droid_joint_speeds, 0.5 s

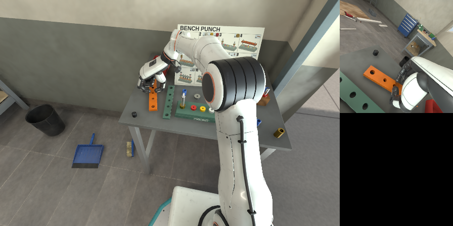R joints -23 37 74 17 80 -118, 599 377 17, 0 0 -100, -24 97 0, 6, tips 24 46 155, 25 86 157, 9 62 105, -14 57 93, -30 55 84. Torso joints 376. Base. Camera 17 172 597, 62 12 -78, 19 -98 0

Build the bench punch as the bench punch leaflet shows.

[0.00, 0.00, 0.00, 0.00, 0.00, 0.00, 1.00, 0.000, 0.010, 0.000, 0.002, -0.013, 0.001, 0.000, 0.000, 0.000, 0.000, 0.000, 0.000, 0.000, 0.000, 0.000, 0.000, 0.000, 0.000, 0.000]
